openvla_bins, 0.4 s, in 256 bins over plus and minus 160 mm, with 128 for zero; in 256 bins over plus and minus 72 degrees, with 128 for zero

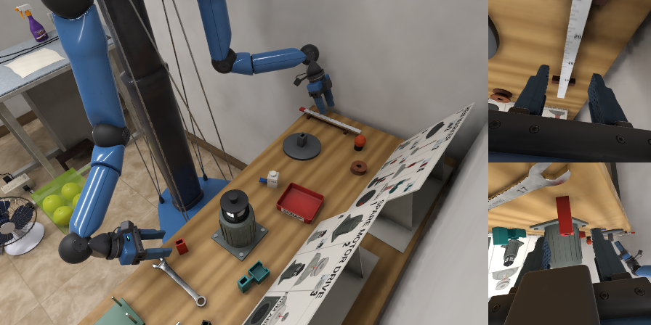R -231 231 882, 77 12 63, -45 -60 66, 55. L 336 -225 1256, 41 81 42, 65 -58 48, 51. Base. Camera 855, -8 -69 -72

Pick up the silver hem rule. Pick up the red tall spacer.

130 127 130 132 131 130 149 131 127 130 127 128 127 138 128 128 128
